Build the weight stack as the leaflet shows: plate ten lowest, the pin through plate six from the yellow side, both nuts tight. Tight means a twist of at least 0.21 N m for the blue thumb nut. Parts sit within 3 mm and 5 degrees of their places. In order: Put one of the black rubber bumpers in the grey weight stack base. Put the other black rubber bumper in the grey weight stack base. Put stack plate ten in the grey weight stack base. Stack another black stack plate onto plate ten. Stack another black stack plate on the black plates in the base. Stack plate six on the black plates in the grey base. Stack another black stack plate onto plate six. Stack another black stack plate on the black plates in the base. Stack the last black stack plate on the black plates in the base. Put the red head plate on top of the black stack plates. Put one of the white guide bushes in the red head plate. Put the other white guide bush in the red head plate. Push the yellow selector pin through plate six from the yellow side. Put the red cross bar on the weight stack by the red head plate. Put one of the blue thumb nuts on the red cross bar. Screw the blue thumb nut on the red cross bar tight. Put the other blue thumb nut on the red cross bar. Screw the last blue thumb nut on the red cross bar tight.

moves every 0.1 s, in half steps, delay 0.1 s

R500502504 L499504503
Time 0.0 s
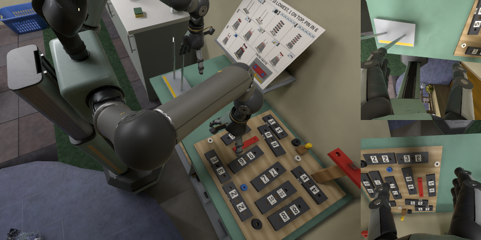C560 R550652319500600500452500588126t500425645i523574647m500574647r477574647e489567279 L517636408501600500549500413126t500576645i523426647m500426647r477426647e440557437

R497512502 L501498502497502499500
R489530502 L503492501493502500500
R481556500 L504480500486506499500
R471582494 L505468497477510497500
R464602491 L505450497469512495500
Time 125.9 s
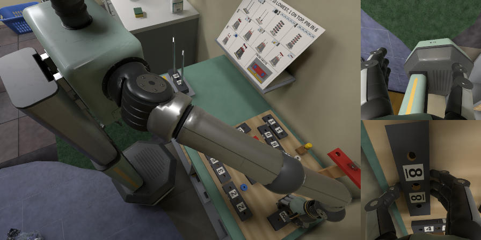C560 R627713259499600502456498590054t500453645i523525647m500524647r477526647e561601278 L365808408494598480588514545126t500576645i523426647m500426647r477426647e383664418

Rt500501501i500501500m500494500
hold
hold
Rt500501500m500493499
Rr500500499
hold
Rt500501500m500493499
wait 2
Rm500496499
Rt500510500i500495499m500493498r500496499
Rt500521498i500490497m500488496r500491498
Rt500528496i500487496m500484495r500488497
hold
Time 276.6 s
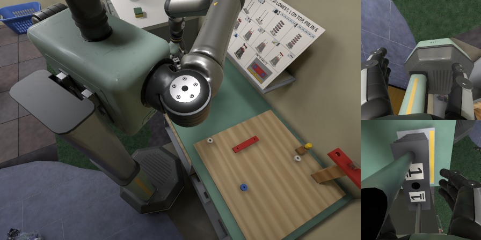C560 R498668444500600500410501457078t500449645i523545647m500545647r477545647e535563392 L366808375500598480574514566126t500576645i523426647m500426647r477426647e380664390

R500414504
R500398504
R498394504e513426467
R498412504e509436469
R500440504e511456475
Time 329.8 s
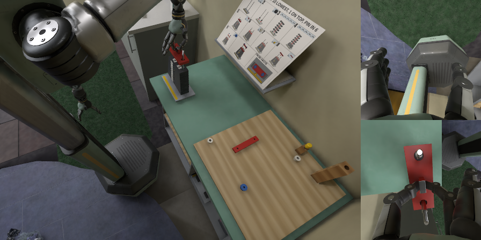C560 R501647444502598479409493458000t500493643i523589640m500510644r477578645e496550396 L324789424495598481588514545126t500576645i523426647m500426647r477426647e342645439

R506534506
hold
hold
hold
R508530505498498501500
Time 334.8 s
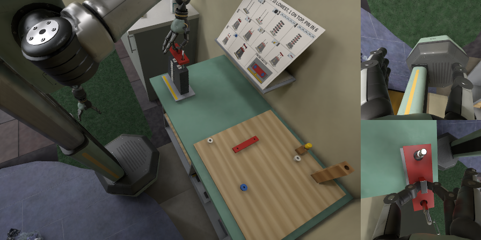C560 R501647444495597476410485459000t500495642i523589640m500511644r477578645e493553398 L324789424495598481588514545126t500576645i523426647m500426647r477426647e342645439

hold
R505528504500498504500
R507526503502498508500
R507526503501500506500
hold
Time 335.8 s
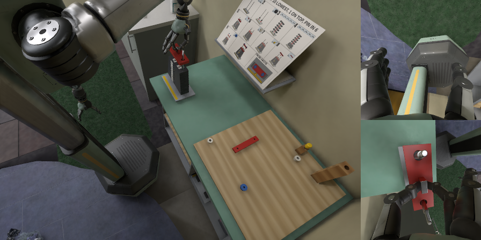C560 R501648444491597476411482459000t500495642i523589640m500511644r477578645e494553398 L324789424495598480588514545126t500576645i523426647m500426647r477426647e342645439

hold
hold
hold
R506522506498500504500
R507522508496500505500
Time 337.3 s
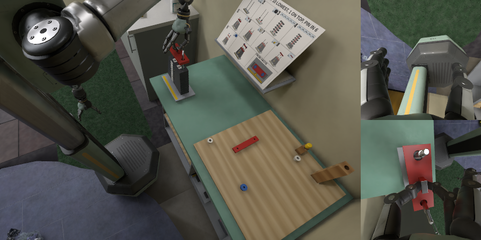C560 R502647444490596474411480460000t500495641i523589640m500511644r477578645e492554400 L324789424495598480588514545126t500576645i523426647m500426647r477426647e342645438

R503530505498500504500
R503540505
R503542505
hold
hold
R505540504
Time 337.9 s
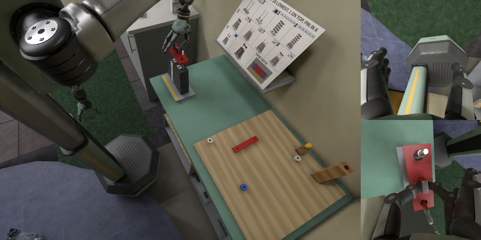C560 R501648444488596475411479460000t500496641i523589640m500512644r477578645e491555400 L324789424495598481588514545126t500576645i523426647m500426647r477426647e342645438

hold
R504540502497500499500
R502534499502500492500
R498530497507500484500
R500528500506500487500
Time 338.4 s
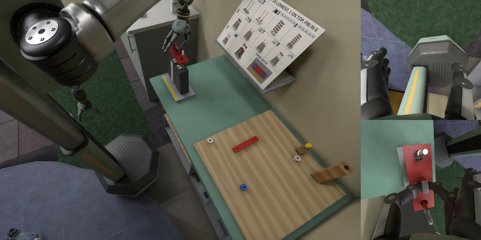C560 R501648444492597476410483460000t500496641i523589640m500512644r477578645e495552397 L324790424495598481588514545126t500576645i523426647m500426647r477426647e342645438

hold
hold
hold
R507528508496500500500
R511528510493500504500
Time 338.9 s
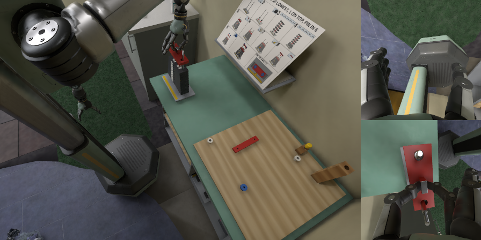C560 R501648444496597478409487460000t500495641i523589640m500512644r477578645e495552397 L324789424495598481588514545126t500576645i523426647m500426647r477426647e342645438

hold
hold
hold
hold
R505526504498498501500
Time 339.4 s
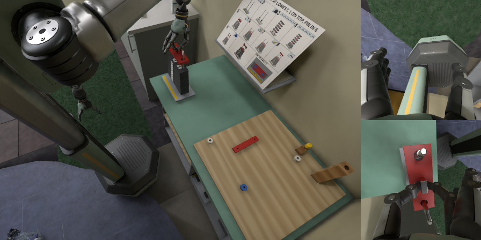C560 R501648444494597476410484460000t500496641i523589640m500512644r477578645e493553398 L324789424495598481588514545126t500576645i523426647m500426647r477426647e342645438

R506524506
R506524506
R505524504498500501500
hold
hold
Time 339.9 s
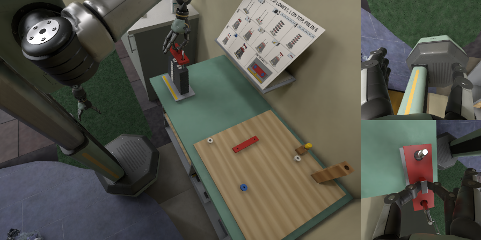C560 R502648444493597476410483459000t500496641i523589640m500512644r477578645e493553398 L324789424495598480588514545126t500576645i523426647m500426647r477426647e342645438

hold
R503522505496500500500
hold
hold
R503522505
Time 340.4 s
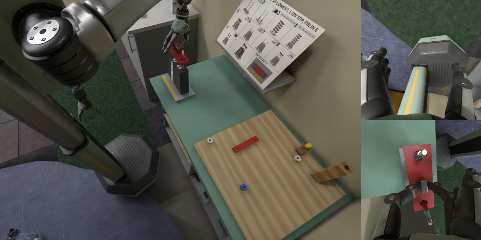C560 R502647444493596475410483460000t500496641i523589640m500512644r477578645e492553399 L324789424495598480588514545126t500576645i523426647m500426647r477426647e342645438

hold
hold
R504520507497500502500
hold
hold
R505518504498498501500
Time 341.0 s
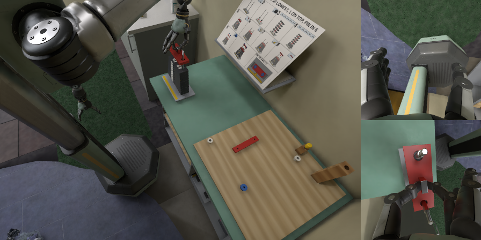C560 R502647444492596474410482460000t500495641i523589640m500512644r477578645e491554400 L324789424495598480588514545126t500576645i523426647m500426647r477426647e342645438

R505518504
hold
R504522507
R504530507497500502500
R504540507
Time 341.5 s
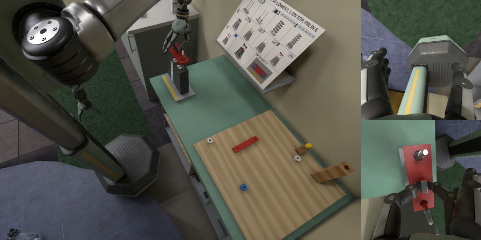C560 R502647444492596474410481460000t500496641i523589640m500512644r477578645e491554400 L324789424495598481588514545126t500576645i523426647m500426647r477426647e342645438

R503542505
hold
hold
hold
R506538506
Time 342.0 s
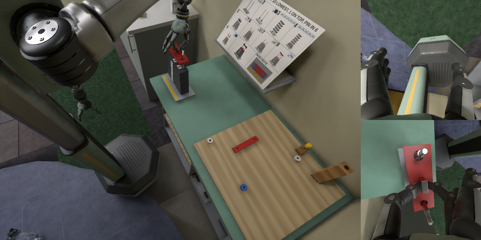C560 R501648444491596474410481460000t500496641i523589640m500512644r477578645e490555401 L324789424495598481588514545126t500576645i523426647m500426647r477426647e342645438

R506532506
R505528504
R504522502502500499500
R503520501506498499500
R503518501511498498500
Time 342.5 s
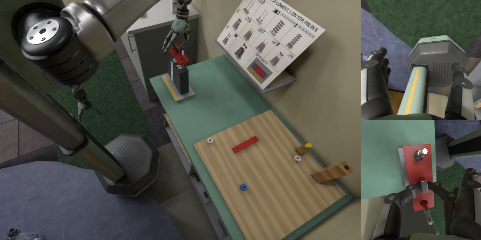C560 R501648444492597476411482459000t500496641i523589640m500512644r477578645e494553398 L324790424495598480588514545126t500576645i523426647m500426647r477426647e342645439

R503518501513498499500
R502516503513498499500
R502514503511500498500
R501512506509500499500
R502508508506500499500
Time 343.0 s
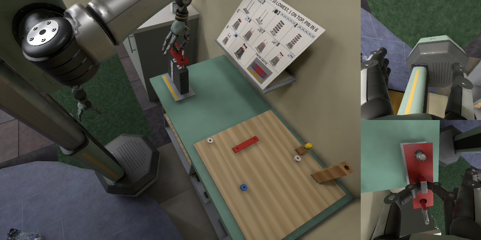C560 R501647443493599486411488456000t500495642i523589640m500511644r477578645e503550390 L324789424495598481588514545126t500576645i523426647m500426647r477426647e342645438

R504504507
R503502505
R501500506
hold
hold
R501500506
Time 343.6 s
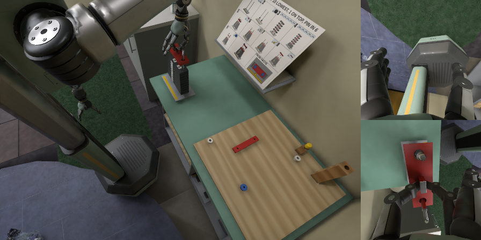C560 R501647443494599487411489456000t500493643i523589640m500510645r477578645e504549389 L324789424494598480588514545126t500576645i523426647m500426647r477426647e342645439

R501498506
R504494507
R502492508
R501490506
hold
R500492504
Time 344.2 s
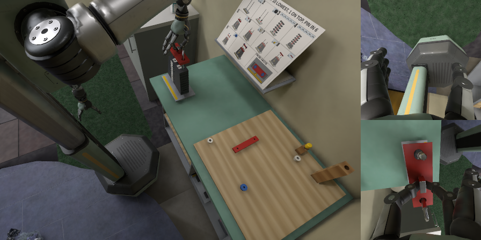C560 R502646444494599487411489456000t500493644i523589640m500510646r477578645e504548388 L324789424494598480588514545126t500576645i523426647m500426647r477426647e342645439

hold
Rt500520488m500469481
Rt500519489m500468480
hold
R500488504
R500484504
R500484504
R500484504
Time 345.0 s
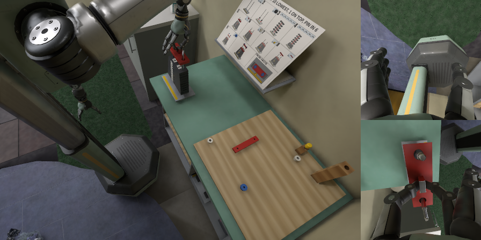C560 R502646443494599487411489456000t500492644i523589640m500509646r477578645e504548388 L324789424494598480588514545126t500576645i523426647m500426647r477426647e342645438

hold
hold
R500500504
R500514504
R500514504
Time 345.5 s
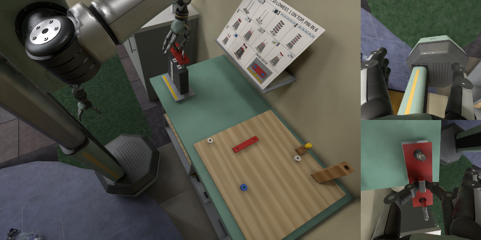C560 R502646443494599487411489456000t500492644i523589640m500509646r477578645e505549388 L324789424494598480588514545126t500576645i523426647m500426647r477426647e342645438

hold
hold
hold
R501504506498500501500
R501500506499500503500
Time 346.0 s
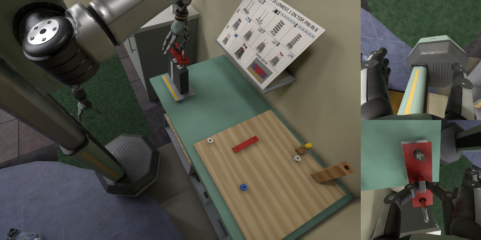C560 R501647443494599487411489456000t500492644i523589640m500509646r477578645e504549388 L324789424495598480588514545126t500576645i523426647m500426647r477426647e342645438

R501496509499500503500
R501492509498500504500
R502492508
R504494507
R505494509
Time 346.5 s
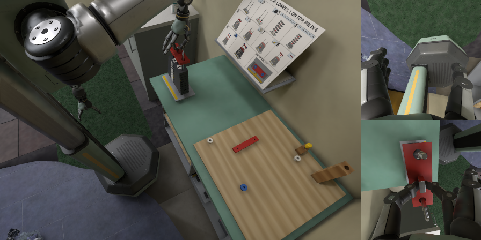C560 R502647444492599486411486456000t500492644i523589640m500509646r477578645e503549389 L324789424494598480588514545126t500576645i523426647m500426647r477426647e342645438

R505494509
hold
hold
R501496506
R500496504502500499500
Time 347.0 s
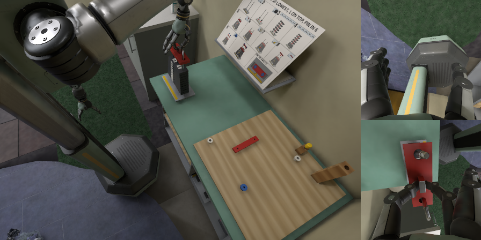C560 R502646444492599486411486456000t500492644i523589640m500509646r477578645e503549389 L324789424494598480588514545126t500576645i523426647m500426647r477426647e342645438

R499496505
R498494504501500497500
hold
R498496504
R498496504
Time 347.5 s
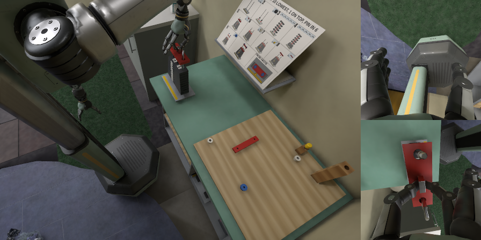C560 R501646444494599487411488456000t500492644i523589640m500509646r477578645e504549388 L324789424494598480588514545126t500576645i523426647m500426647r477426647e342645438

hold
hold
R500506504
R500512504
R500510504
hold
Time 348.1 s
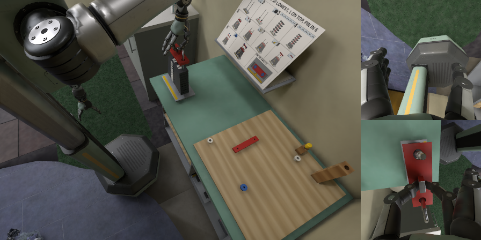C560 R501648444493599487411488456000t500492644i523589640m500509646r477578645e504550389 L324789424494598480588514545126t500576645i523426647m500426647r477426647e342645438

hold
hold
R501510506
R501524506
R500520504
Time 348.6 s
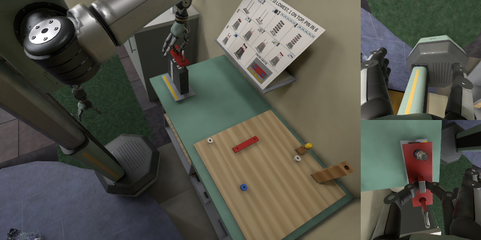C560 R501652444494599487411488456000t500492644i523589640m500509646r477578645e504552389 L324789424494598480588514545126t500576645i523426647m500426647r477426647e342645438

hold
hold
hold
hold
hold
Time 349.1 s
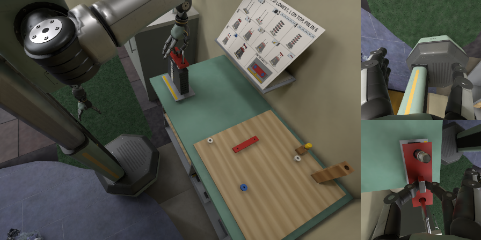C560 R501653444494599487411488456000t500492644i523589640m500509646r477578645e504553389 L324789424494598480588514545126t500576645i523426647m500426647r477426647e342645438

R501512506
R501524506e508498490
R501520506e508496490
Re512488486
hold
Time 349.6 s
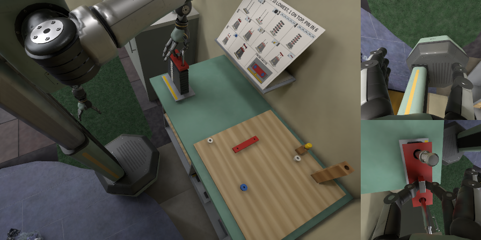C560 R501657444494599487411488456000t500492644i523589640m500509646r477578645e504555390 L324789425494598480588514545126t500576645i523426647m500426647r477426647e342645439

hold
R500504504
R501514506
R501520506
R501518506
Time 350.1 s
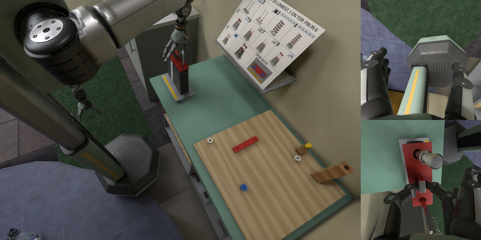C560 R501659444494599487411489456000t500492644i523589640m500509646r477578645e503557390 L324789424494598480588514545126t500576645i523426647m500426647r477426647e342645438

hold
R499516503
R500516504
hold
hold
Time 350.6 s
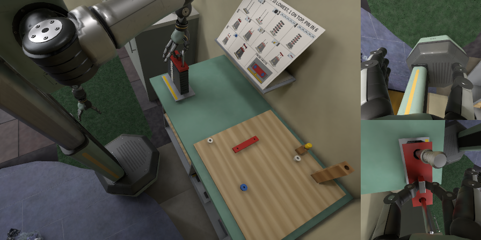C560 R501659444493599487411488456000t500492644i523589640m500509645r477578645e503557391 L324789424495598480588514545126t500576645i523426647m500426647r477426647e342645438

R499510503
R499504503
R500498504
R500494504
R499492503
R499492503501500497500
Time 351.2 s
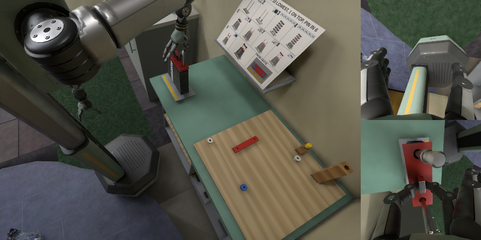C560 R501659444493599487411488456000t500492644i523589640m500509646r477578645e504557390 L324789424494598480588514545126t500576645i523426647m500426647r477426647e342645439

hold
hold
hold
hold
R501502506
R501506506
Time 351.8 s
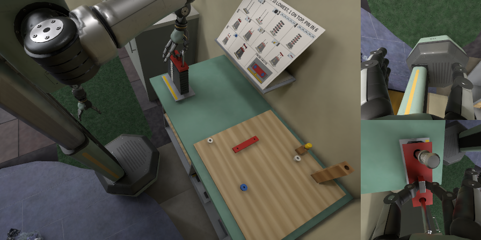C560 R501659444495599487411490456000t500492644i523589640m500509646r477578645e504556390 L324789424494598480588514545126t500576645i523426647m500426647r477426647e342645438

R500510504
R500514504
R503514505
hold
R503514505
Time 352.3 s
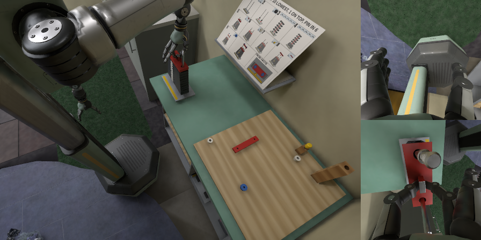C560 R501659444495599488411490456000t500492644i523589640m500509645r477578645e503557390 L324789424495598480588514545126t500576645i523426647m500426647r477426647e342645438

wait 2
R502508503
R502504503
R502498503
R501492506
R501492506
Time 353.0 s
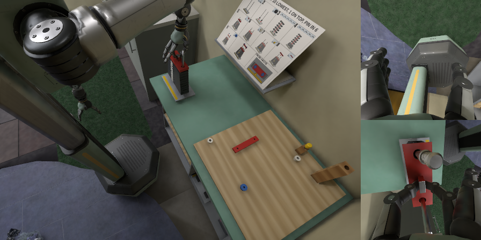C560 R501659444495599487411489456000t500492644i523589640m500509645r477578645e504557390 L324790424494598480588514545126t500576645i523426647m500426647r477426647e342645439

hold
R500496504
hold
R501498506499500503500
R501498506
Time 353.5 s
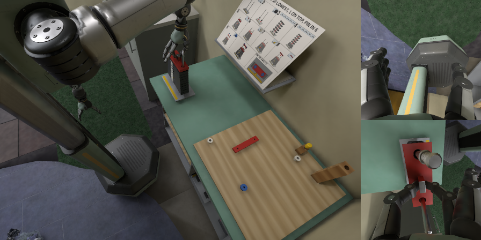C560 R501659444495599487411489456000t500492644i523589640m500509646r477578645e504557390 L324789424494598480588514545126t500576645i523426647m500426647r477426647e342645439

hold
hold
hold
hold
R501496506499500498500e511482487
Re511482487
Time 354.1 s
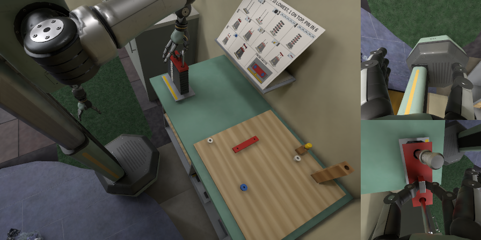C560 R501659444494599487411489456000t500492644i523589640m500509646r477578645e504557390 L324789424494598480588514545126t500576645i523426647m500426647r477426647e342645438

R500498504e515478482
Re515480482
hold
R501498506
hold
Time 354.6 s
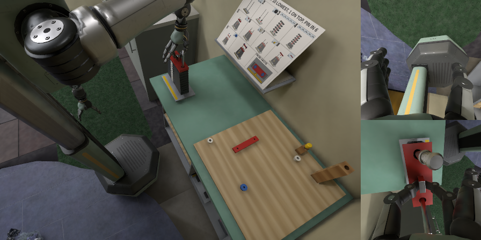C560 R501659444495599487411489456000t500492644i523589640m500509646r477578645e503557390 L324789424494598480588514545126t500576645i523426647m500426647r477426647e341645439

hold
hold
R501502506
R501508506
R500506504
hold
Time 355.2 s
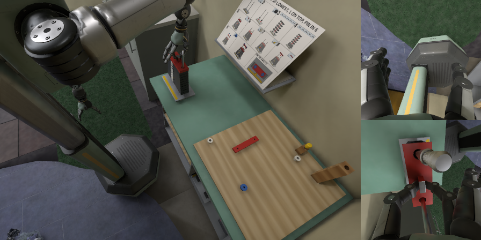C560 R501661444495599487411489456000t500492644i523589640m500509645r477578645e503558391 L324789424494598480588514545126t500576645i523426647m500426647r477426647e341645439

Rt500520488m500469482
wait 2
R501496506
R501494506
R502492503
R502492503501502502500
hold
R501500506500502500500
R501502506
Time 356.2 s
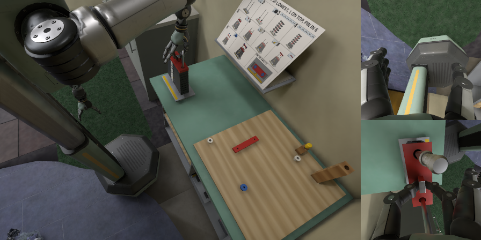C560 R501660444494599488411489457000t500492644i523589640m500509646r477578645e504557390 L324789424494598480588514545126t500576645i523426647m500426647r477426647e341645439

R501502506
hold
R500500504
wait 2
R502510503t500516491m500476487
Rt500506497m500491496
